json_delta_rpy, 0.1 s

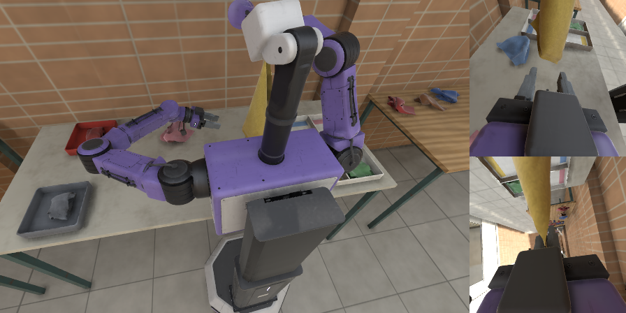R 476 -177 1300, -2 -74 -67, 100 -3 0, 6. L 478 74 1010, -3 -91 -41, -100 3 0, 44. Base. Camera -283 189 1667, 63 -17 -76, -23 -97 3

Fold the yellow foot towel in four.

{"right": {"grip": 0.05}}
